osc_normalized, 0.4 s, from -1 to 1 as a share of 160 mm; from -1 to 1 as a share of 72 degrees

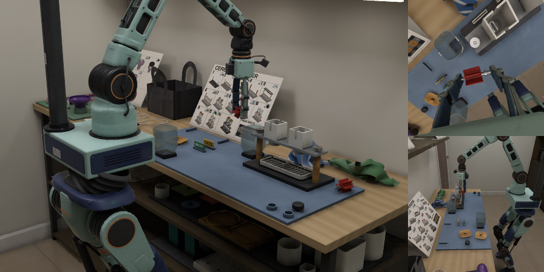R 515 -22 211, 0 0 -100, -40 -92 0, 71. Base. Camera -706 -1271 669, 62 73 -30, 76 -64 1

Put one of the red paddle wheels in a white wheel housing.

[0.048, -0.069, 0.109, 0.000, 0.000, 0.217, 0.13, 0.000, 0.000, 0.000]
